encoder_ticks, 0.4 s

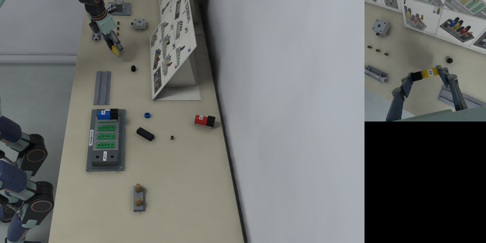R joints -11 36 16 107 -29 20 26, 555 227 79, 31 13 -94, 38 -92 0, 72. Torso joints 330. Camera 274 -1237 1157, 27 65 -71, 94 -32 7
1926,2462,2234,3265,1718,2277,2341,72,330

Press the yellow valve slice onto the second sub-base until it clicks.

1983,2409,2249,3289,1780,2349,2414,63,329
